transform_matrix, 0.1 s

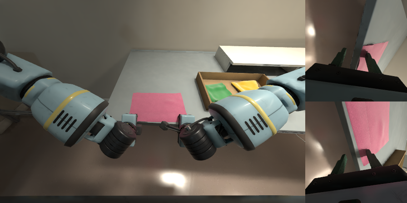R 462 -126 -8, 65 -4 -76, 75 -5 66, 59. L 465 81 -8, 65 -4 -76, 76 -5 65, 59. Base. Head 0 49. Camera 215 0 432, 66 0 -75, 0 -100 0
right matrix: 0.066 0.754 0.654 0.462 0.998 -0.049 -0.044 -0.126 -0.001 0.655 -0.756 -0.008; gripper: 0.059
left matrix: 0.065 0.759 0.648 0.465 0.998 -0.049 -0.043 0.081 -0.001 0.650 -0.760 -0.008; gripper: 0.059
base: 0.000 0.000 0.000
head: -0.001 0.850

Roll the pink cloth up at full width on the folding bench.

right matrix: 0.063 0.765 0.641 0.451 0.998 -0.048 -0.041 -0.126 0.000 0.642 -0.767 -0.012; gripper: 0.058
left matrix: 0.064 0.767 0.639 0.457 0.998 -0.050 -0.040 0.081 0.001 0.640 -0.768 -0.010; gripper: 0.058
